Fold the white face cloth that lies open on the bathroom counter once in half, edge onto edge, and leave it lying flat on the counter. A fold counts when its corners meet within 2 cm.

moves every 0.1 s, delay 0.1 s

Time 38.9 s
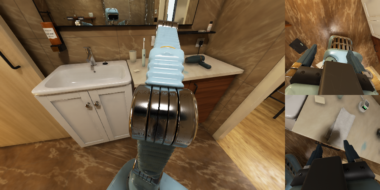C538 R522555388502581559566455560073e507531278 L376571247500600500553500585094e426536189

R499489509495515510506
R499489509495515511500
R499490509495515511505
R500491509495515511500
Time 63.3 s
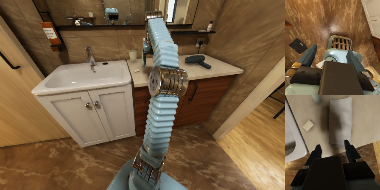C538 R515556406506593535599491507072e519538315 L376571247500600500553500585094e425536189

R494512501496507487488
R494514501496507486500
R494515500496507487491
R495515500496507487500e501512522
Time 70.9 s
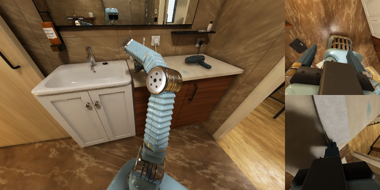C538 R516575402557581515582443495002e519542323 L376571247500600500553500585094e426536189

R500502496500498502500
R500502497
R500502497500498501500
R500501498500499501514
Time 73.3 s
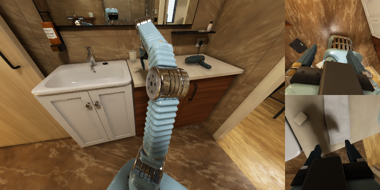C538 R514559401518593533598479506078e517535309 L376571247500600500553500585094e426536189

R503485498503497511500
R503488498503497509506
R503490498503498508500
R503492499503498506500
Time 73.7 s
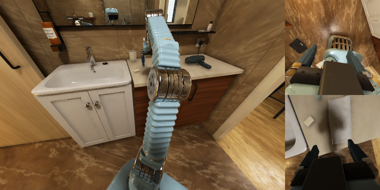C538 R515554401503592538599493510092e517535307 L376571247500600500553500585094e425536189

R502494499502499504500
R501495499501499503500
hold
hold
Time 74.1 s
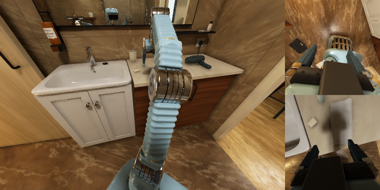C538 R515552401496591541599499512092e517534306 L376571247500600500553500585094e425536189

hold
hold
hold
hold
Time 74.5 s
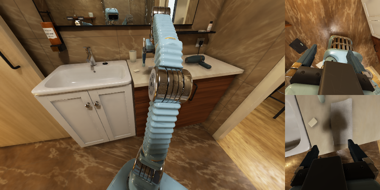C538 R515551401495591541599500512092e517535306 L376571247500600500553500585094e425536189

hold
hold
hold
hold
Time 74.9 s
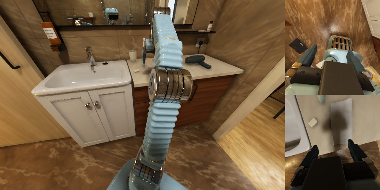C538 R515551401495591541599500512092e517535306 L376571247500600500553500585094e425536189

done
